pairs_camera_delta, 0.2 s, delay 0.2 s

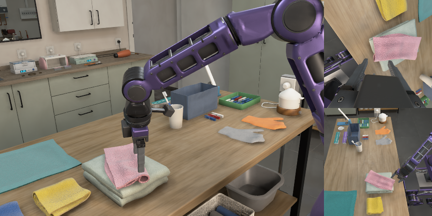R -65 142 809, -3 80 60, -23 -58 78, 61. Camera 554, -4 -94 -33

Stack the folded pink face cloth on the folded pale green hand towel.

position x=+10 y=-32 z=-23 rotation rx=-2.5 ry=+0.2 rz=-0.5 grip=+19
